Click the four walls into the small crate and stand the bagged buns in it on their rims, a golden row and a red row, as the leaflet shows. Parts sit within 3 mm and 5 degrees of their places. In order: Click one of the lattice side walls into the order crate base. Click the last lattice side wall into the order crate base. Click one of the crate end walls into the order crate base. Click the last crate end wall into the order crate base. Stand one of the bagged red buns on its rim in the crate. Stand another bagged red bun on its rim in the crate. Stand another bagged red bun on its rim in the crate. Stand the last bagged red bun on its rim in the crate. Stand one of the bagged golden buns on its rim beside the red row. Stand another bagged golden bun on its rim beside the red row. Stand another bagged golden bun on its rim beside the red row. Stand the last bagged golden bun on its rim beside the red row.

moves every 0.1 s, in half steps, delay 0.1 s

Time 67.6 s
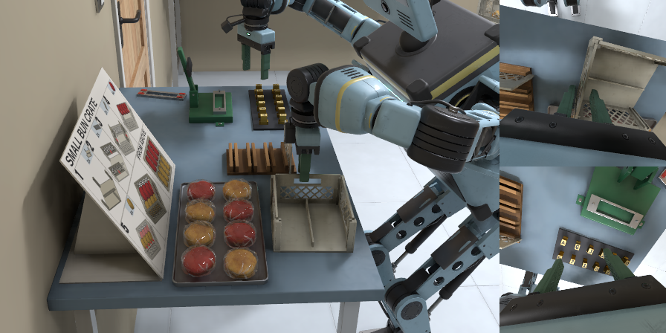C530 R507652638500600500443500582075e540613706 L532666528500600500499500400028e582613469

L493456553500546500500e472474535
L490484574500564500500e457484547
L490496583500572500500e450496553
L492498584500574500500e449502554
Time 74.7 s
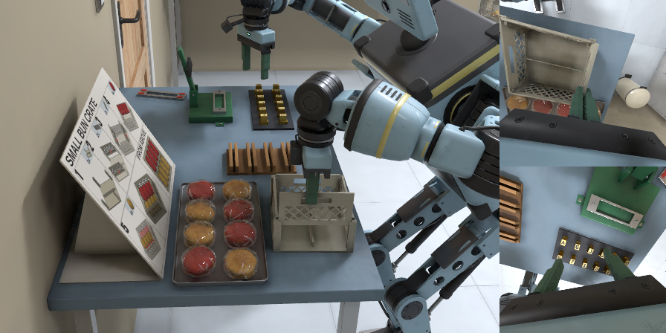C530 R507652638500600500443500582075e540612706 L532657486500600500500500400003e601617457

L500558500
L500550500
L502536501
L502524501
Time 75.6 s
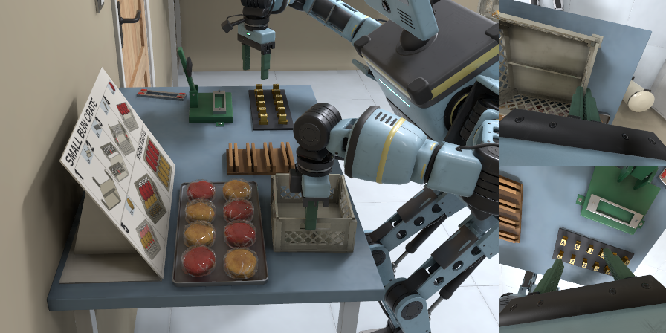C530 R507652638500600500443500582075e540612706 L532671486500600500500500400003e602624455

L500490500e501488503
L500486500
hold
hold
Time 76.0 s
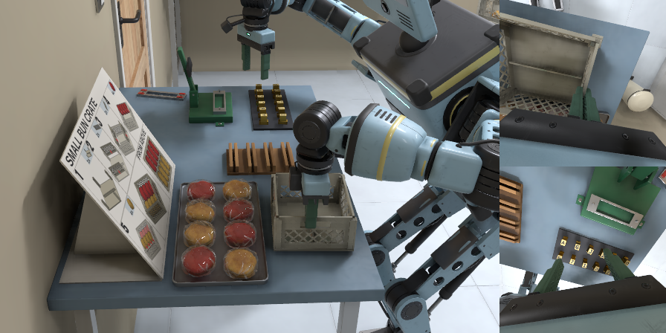C530 R507652638500600500443500582075e540613706 L532670486500600499500499400003e602622455

L502498501
hold
hold
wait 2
L500502500
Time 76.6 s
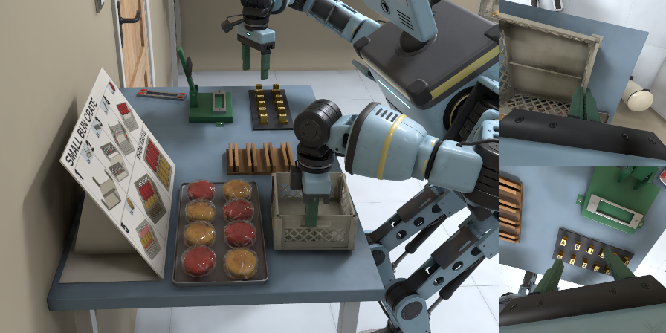C530 R507652638500600500443500582075e540613706 L532669486500600500500500400003e602622455

L498506499
L497508501
L499506502500500500525
hold
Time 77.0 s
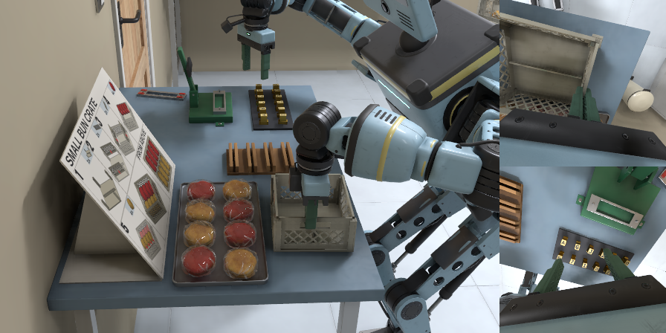C530 R507652638500600500443500582075e540613706 L532671486500600500500500400003e602622455

hold
hold
hold
hold
L500488500
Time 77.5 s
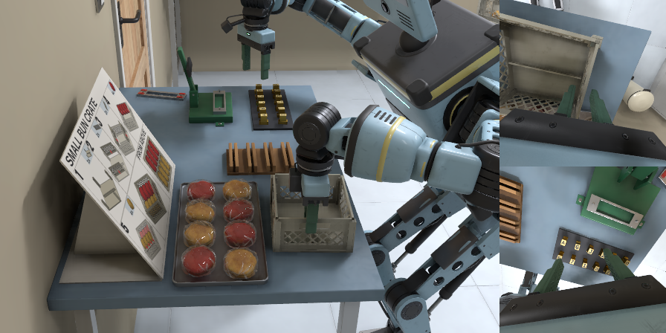C530 R507652638500600500443500582075e540613706 L532671487500600500500500400028e602623455

L500474500
L500454500
L503440499
L502448501
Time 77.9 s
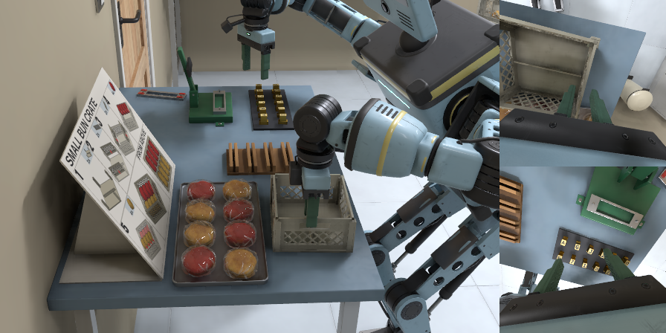C530 R507652638500600500443500582075e540613706 L532665486500600500500500400028e602621456

L499466502
L498484499
hold
L500500500
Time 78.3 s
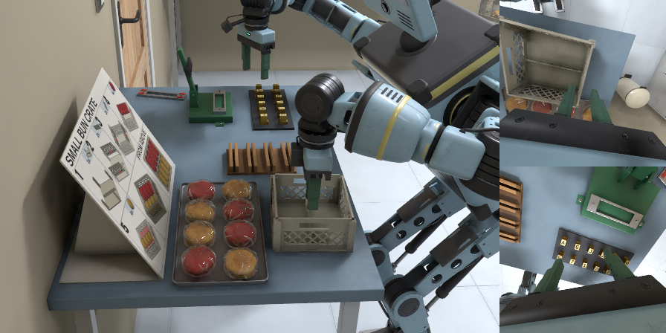C530 R507652638500600500443500582075e540613706 L532657486500600500500500400028e601618457

hold
B500501501
B504504508
B510509522
B516516537
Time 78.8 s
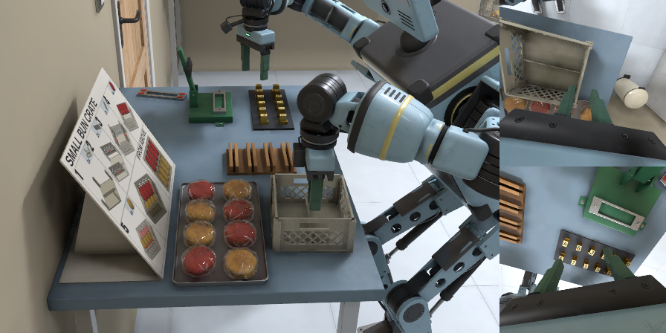C530 R505652635500600500441500581075e539613705 L533657484500600499501499400028e602618456

B522523550
B526528560
B529531568
B530532571
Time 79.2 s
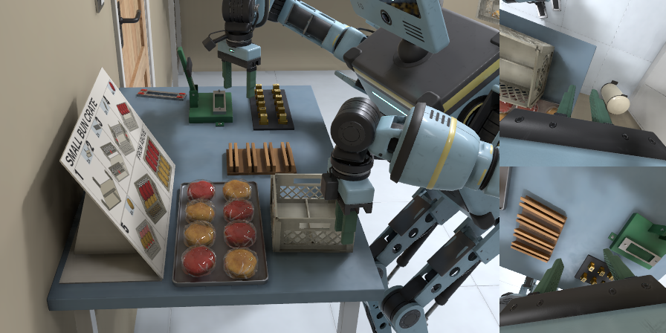C530 R494652601500600500429500570075e518613679 L546657456500600499517499402028e616618441

B529531569
L502500501 B527529564
B524526557
B519520546
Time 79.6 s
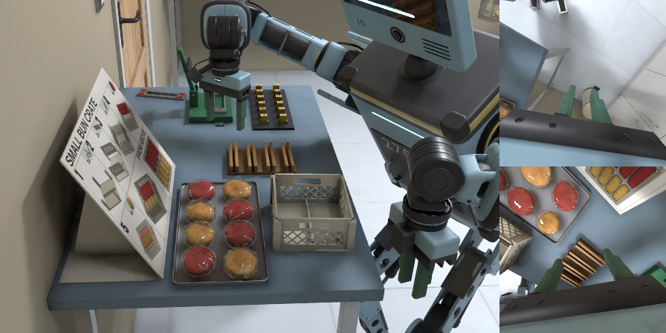C530 R488652555500600500416500554075e496613636 L569657424500600500537500407028e641618424

B513514531
L500496504500500500500 B507507516
hold
hold
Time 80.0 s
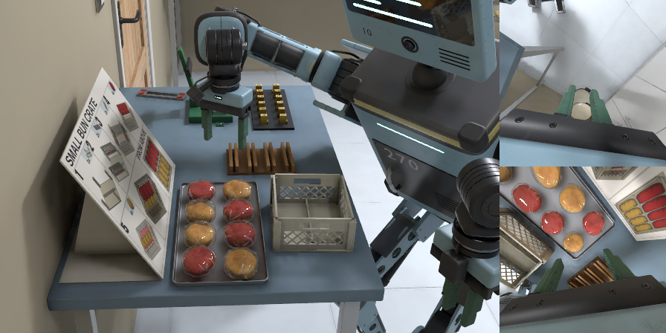C530 R489652537500600500412500547075e488613613 L580657413500600500545500411028e655618418

hold
L500502500
hold
hold
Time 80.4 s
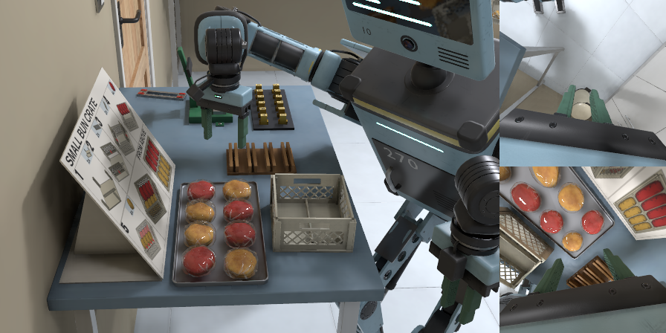C530 R489652538500600500412500548075e488613614 L579657414500600500544500410028e654618418

hold
R502504488
R505506469500502500500
R513512441
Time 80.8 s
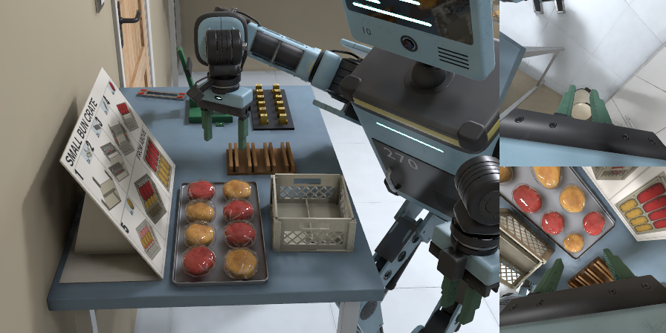C530 R489653536500600500412500548075e488613613 L579657414500600500544500410028e655618418

R519516417500504500500
R524524404500504500500
R526528400500504500500e501490403
R526530396500504500500e508492400
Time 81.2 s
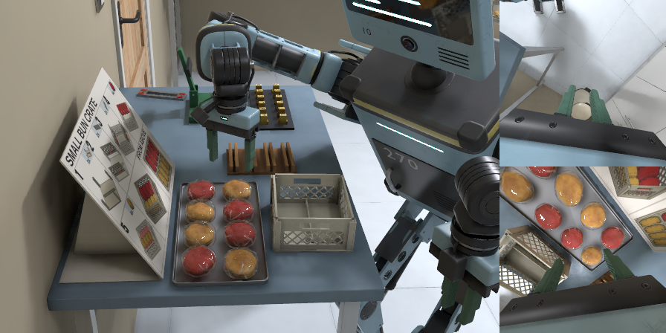C530 R493657518500600500413500550075e486611597 L579657414500600500545500410028e655618418

R523528397499504502500e512498400
R521534409499504502500e515508413
R515540429
R507540461498502499500
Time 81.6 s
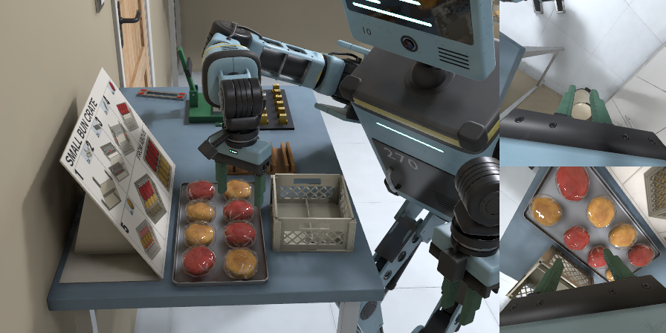C530 R498664497500600501415499553075e489610575 L579658414500600500544500410028e655618418

R499530488
R499520502
R499506502
hold
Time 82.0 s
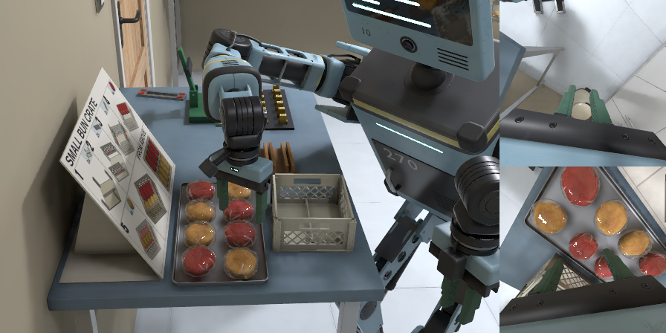C530 R498670494500600500415500553075e489614571 L579657414500600500544500410028e654618418

hold
hold
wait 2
R500504500500508500500
R498508499500518500500
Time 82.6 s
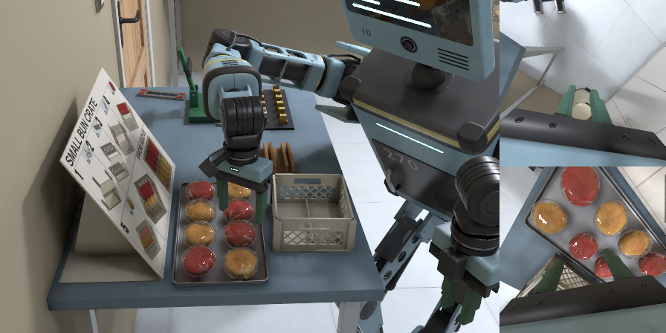C530 R498670494500600500416500554075e489614571 L579657414500600500544500410028e654618418

R498510499500528500500
R498512499500534500500
R498514499500536500500
R498516499500536500500
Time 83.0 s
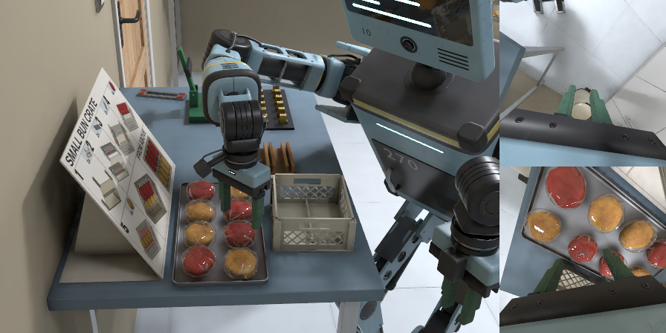C530 R498672494500600500430500571075e489614571 L579657414500600500544500410028e654618418

R499520497500534500500
R497526496500528500500
R498532499
R497534501500504500500e497508496
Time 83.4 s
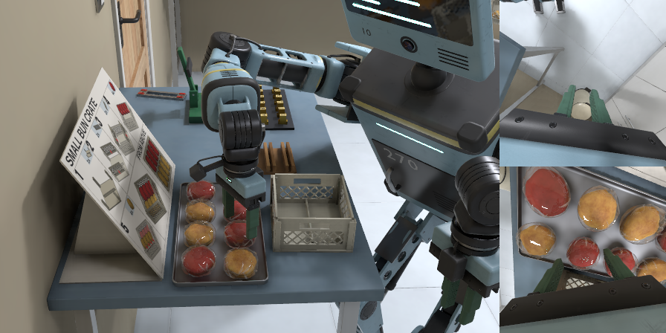C530 R497677493500600500448500585075e489615570 L579657414500600500545500410028e655618418

R500526500
R502518501
hold
hold
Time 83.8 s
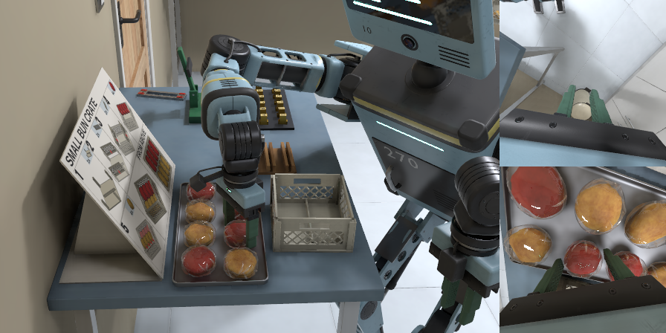C530 R497682493500600500448500585075e488617569 L579657414500600500544500410028e655618418

hold
hold
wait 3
R500500500500500500497 L489498512504492500539
L474494527509482500500
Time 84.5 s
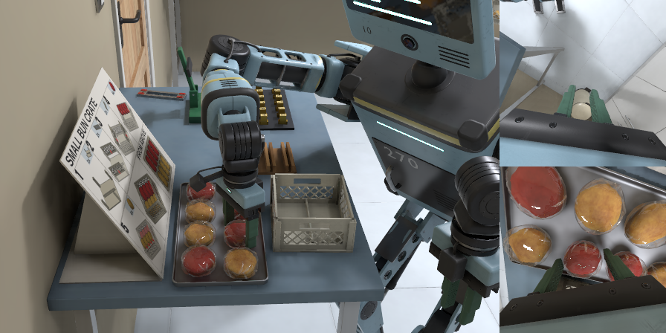C530 R497682494500600500448500585075e488617570 L579657414500600500545500411028e655618418

R498500499500500500497 L453488550515468501500
R498500499500500500497 L436482570519456503500
R500500500500500500497 L424480584523448503500
R502500501500500500497 L416480594529442502500e439482508
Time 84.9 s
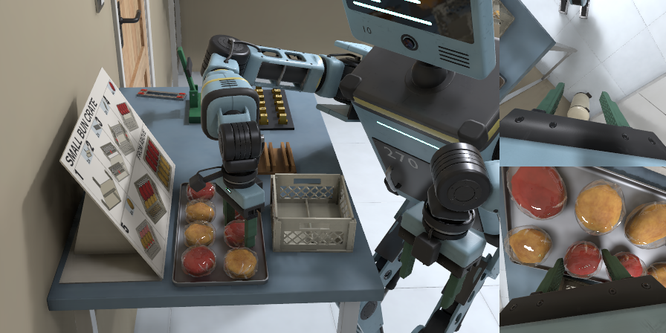C530 R497682493500600500448500585067e488617570 L568654426497599512567511427067e647616418

R500500500500500500497 L414480599530440500500e437480512
R500498500500500500497 L413480601530442500500e438482515
R500486500500500500497 L411480600530444498500e436486518
R499466502 L410478597532444494500e434486522
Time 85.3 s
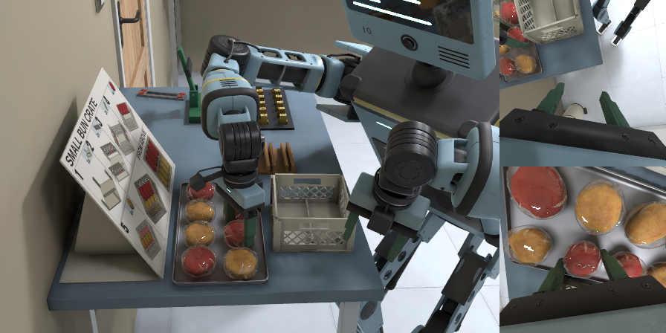C530 R497682493500600500448500585064e488617569 L549650448488595530591522466067e633612421

R494438511495494502497 L411478595534444491500
R491420522489484503500 L414480595537446490500
R482430538482470504497 L416482594538446488500
R475452552474458507500e484494603 L417482592536448487500
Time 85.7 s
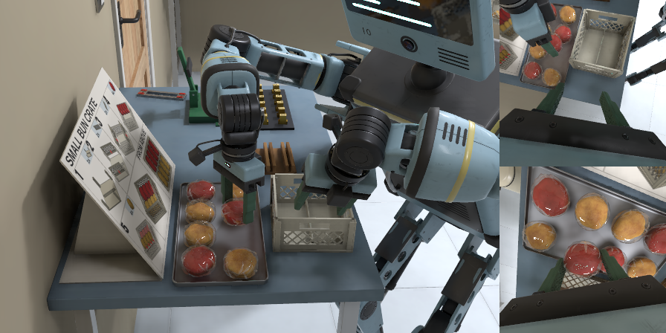C530 R496668497499600494441504580064e488613575 L530646469479586547598517512067e618609426

R474464558471452507500 L418486590534452486500
R476466558468450508500 L426494585531460489500
R481472549468448508500 L445512566519474494500
R488476539468448508500 L462528546510488498500
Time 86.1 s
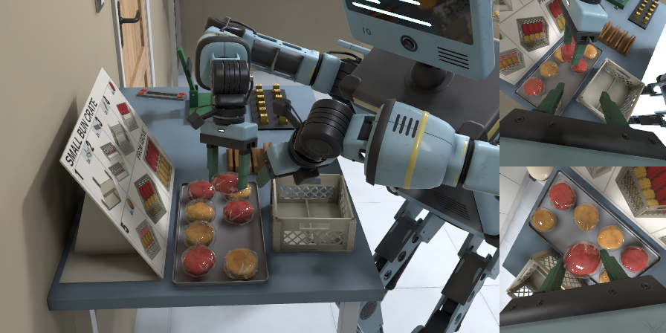C530 R490660509499596471416515552064e485614598 L514643488470576558589501545067e605609433

R499478524469450506500 L478534529
R508478511469450506500 L485528519
R520480497468450508500 L493516510
R527482483468450508500e502518522
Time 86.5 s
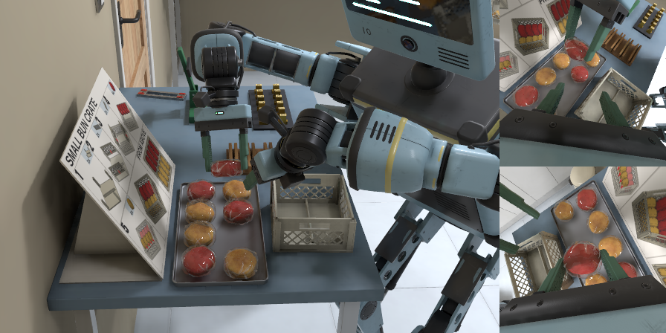C530 R491655513509587451402517512064e486622615 L509650494468574559588500548067e599611435

R536486470468448508500
R540488462468450508500
R543492462469452506500
R541494461472456506500
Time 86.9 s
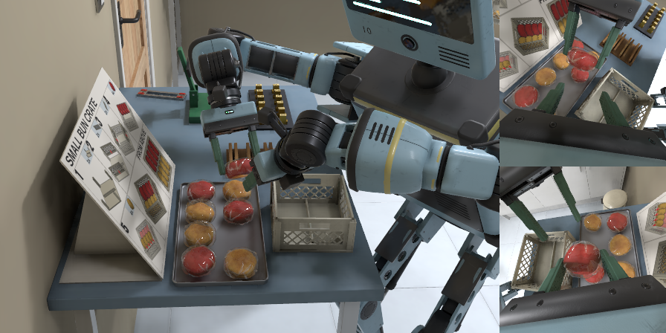C530 R499652507525574438405508471064e485627617 L509650494468574559588500548067e599612436

R535506464481468506500
R528516468489482503500
R517516477495492502500
R508512489
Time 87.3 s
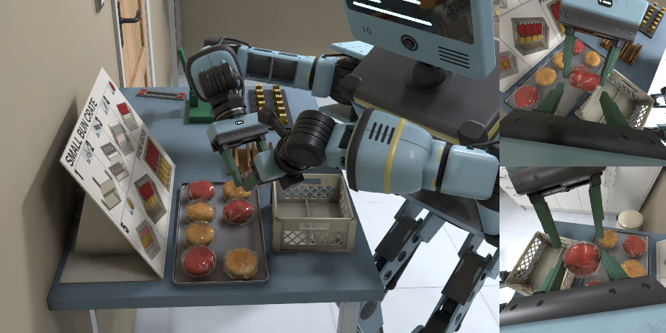C530 R506654499536567435412500452064e483631611 L509650494468574559588500548067e599612436

R502508496
R501502498
hold
hold
hold
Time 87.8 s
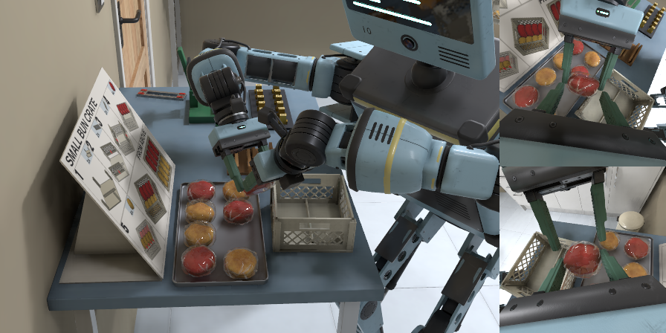C530 R507655498536567435413500451064e483631610 L509650494468574559588500548067e599612436

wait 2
L499506506500498500500
L497510510
L494510511
L496508507
L498504504
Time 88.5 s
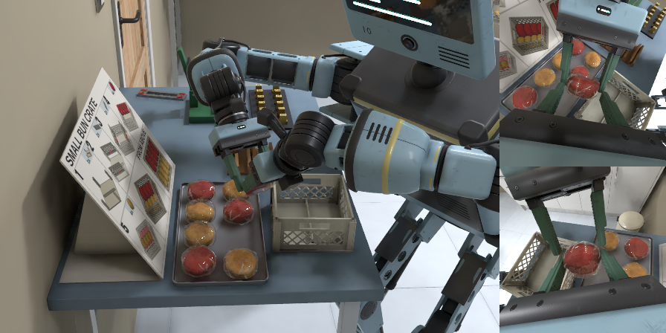C530 R507655498536567435413500451064e483631610 L508652496468574558587500548067e598612436

hold
L500500500500500500497
hold
L500500500500500500497
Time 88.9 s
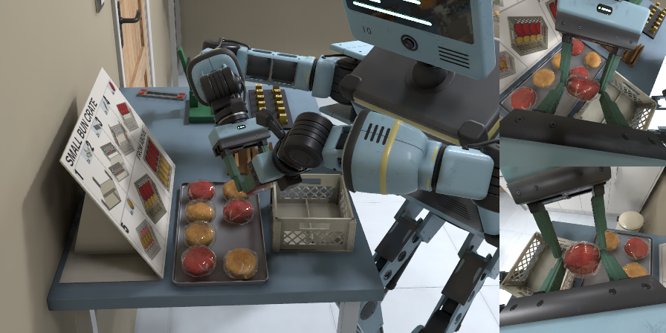C530 R507655498536567435413500451064e483631610 L508652496468574558587500548064e598612436

hold
L500500500500500500497
hold
L500500500500500500497
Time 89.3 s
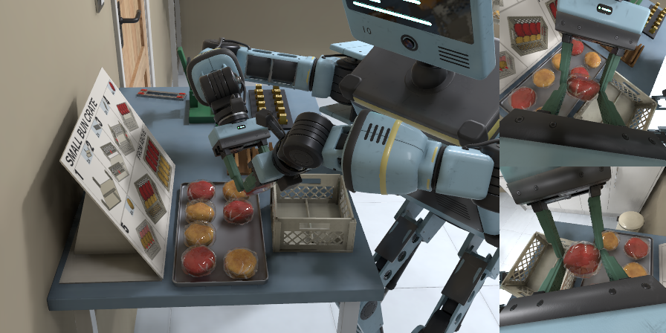C530 R507655498536567435413500451064e483631610 L508652496468574558587500548058e598612436

hold
L500500500500500500497
hold
L500500500500500500497
hold
L502500501500500500497
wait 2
R498500499500502500511
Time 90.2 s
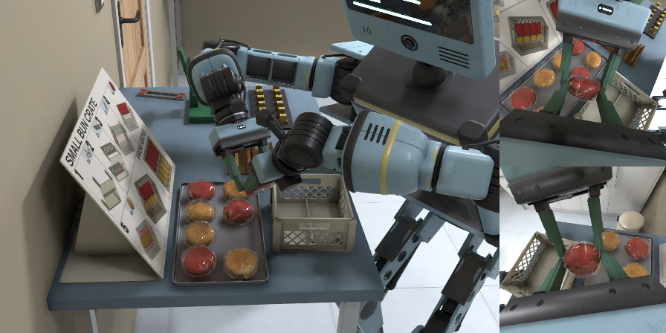C530 R507655498536567435413500451064e483631610 L508652496467574558587500549054e598612436

hold
hold
hold
R501498503 L499496497
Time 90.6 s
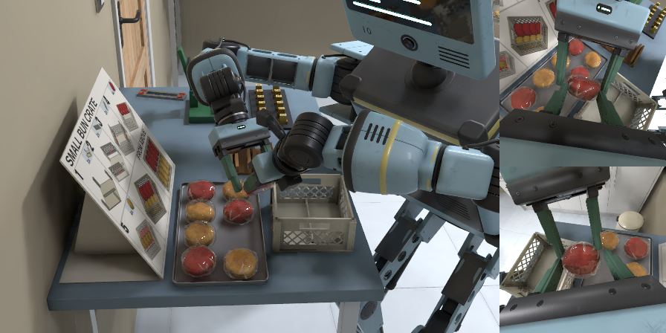C530 R506655498536567435412500452075e483631610 L508652497468574558587500548054e598612436

R496490512 L506488489
R489480521e506488519 L512476481499502502500e507494495
R479476532509510500500 L524470476494518508500e518490491
R473478538519522499500 L535472478485536515500
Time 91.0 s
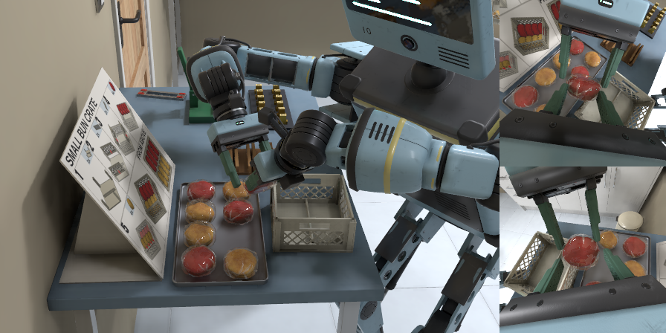C530 R505653501535567435412500452075e484630612 L509650494468575558588501548054e599611435

R477496531530534498500 L543482482478556525500
R483518520539544498500 L547496489472572531500
R486530513543548500500 L549502489469578533500
R486530513543548500500 L550502490468582535500
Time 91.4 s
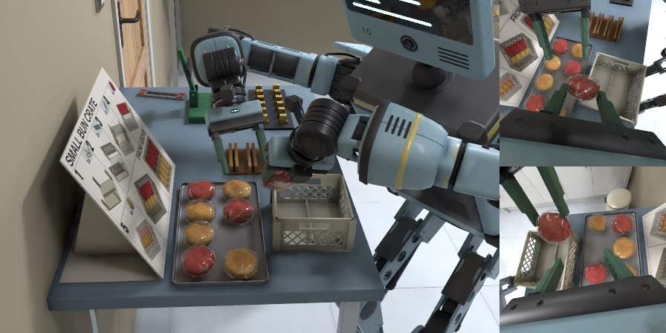C530 R500652507522580444403509476075e485624614 L518646490477579557597522509054e603612433

R487528516544548498500e502458454 L551500489468584535500
R487528516544550498500 L551500489468584535500
R488528514543550500500 L549500489468584535500
R490528515543548500500 L545502492469584533500
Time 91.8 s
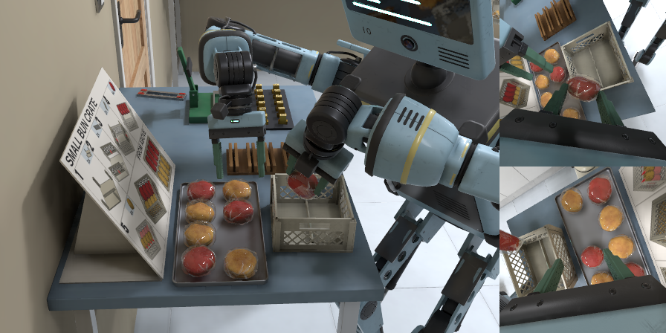C530 R497658510506594468402511516075e485616604 L529646488488587547573540445054e605613431

R492530516541544499500 L540502494469584533500
R494532515536540501500 L532502494469586533500e511496497
R498534508522524501500e503494468 L525502495470586532500e505496498
R499530502507508499500 L519500499472586528500
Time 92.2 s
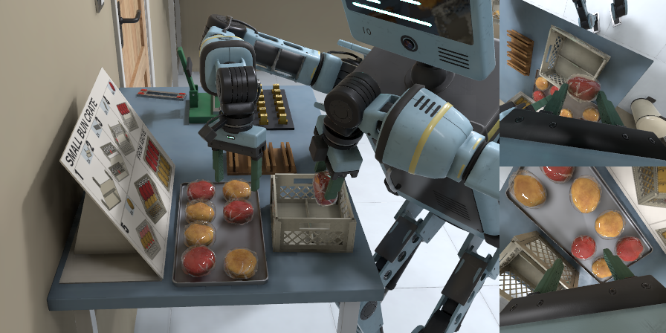C530 R496665514500600497413502550075e486612592 L538646486490594532513533407054e607612430

R497518501 L510500503473588526500
R499510502500500500500 L501502507472588524500
L483500516472590519500e468494522
L466498521473590513500
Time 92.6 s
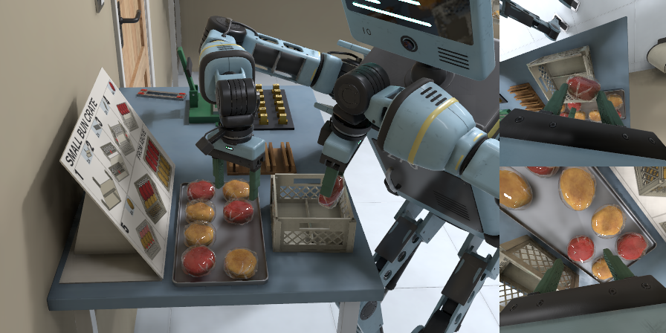C530 R495669514500600500415500553075e486613591 L540646487487597518447509416054e606613430

L452498527473588508500
L447500528473584504500
L456508524478570504500
L471516516483554502500
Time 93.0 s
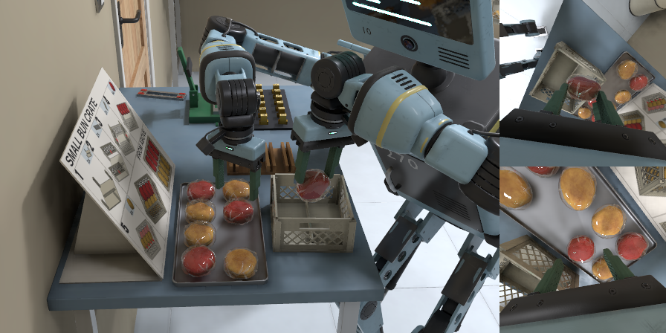C530 R495670514500600500415500553075e486612591 L531646492489599506406491467054e593612440

L486526506488538501500
L495528502493524501500
L498520499497510501500
hold
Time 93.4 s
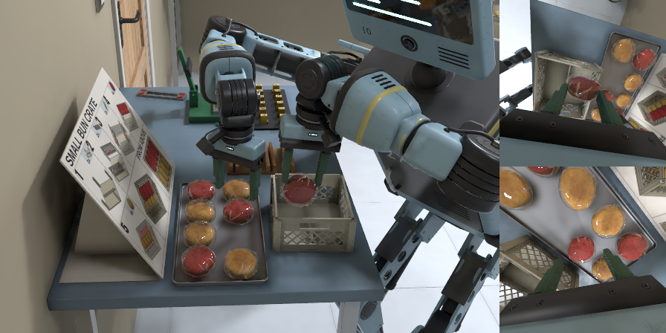C530 R495669514500600500415500553075e486612591 L527651494489599500401489498054e589614444

L500500500500500500500
hold
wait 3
R500504500500508500500 L500516500
R501510498500516500500 L500532500
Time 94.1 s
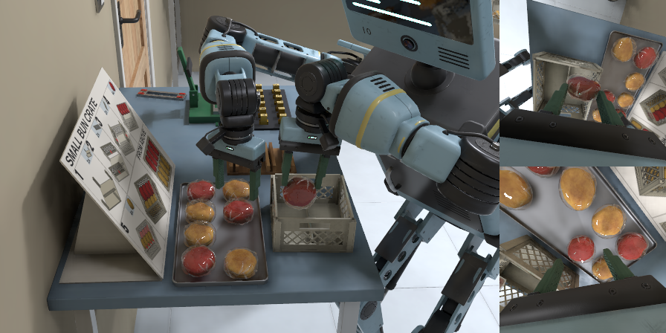C530 R495669514500600500415500553075e486612591 L527652494489599500401489500054e589615444

R504518497500524500500 L498544499
R505524498500530500500 L497546501
R504528500500526500500 L499546502e502518492
R503532499500520500500 L501542503
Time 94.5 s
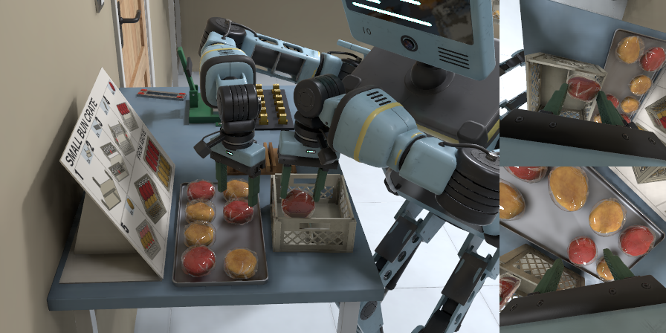C530 R496673514500600500426500567075e485613590 L526660494489599500401489500054e588619442

R500534500 L500538500
R500534500 L498534499
R500526500 L500528500
R500514500 L500520500
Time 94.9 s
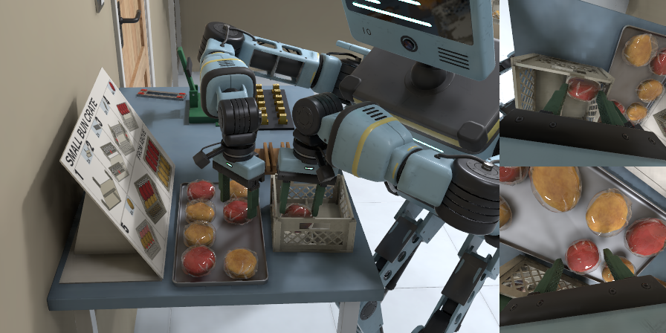C530 R496680514500600500432500573075e485616590 L526669494489599500401489499054e588623441

R500506500500500500500 L500514500
L500510500
hold
hold
